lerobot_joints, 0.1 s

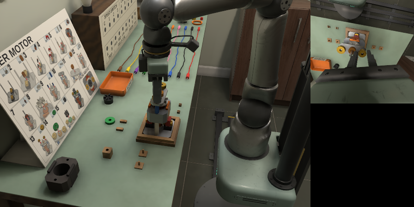R joints -77 -4 -37 96 -2 87 -154, 341 230 158, 0 0 -100, -25 97 0, 28. Torso joints 250. Camera 210 873 597, 17 -80 -58, -98 -20 0
{"j1.pos": -76.7, "j2.pos": -3.7, "j3.pos": -36.9, "j4.pos": 95.8, "j5.pos": -2.4, "j6.pos": 87.4, "j7.pos": -154.5, "grip.pos": 26, "t1.pos": 249.9}

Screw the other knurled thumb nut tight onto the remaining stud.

{"j1.pos": -76.8, "j2.pos": -3.8, "j3.pos": -36.9, "j4.pos": 95.8, "j5.pos": -2.4, "j6.pos": 87.4, "j7.pos": -167.3, "grip.pos": 19, "t1.pos": 249.9}
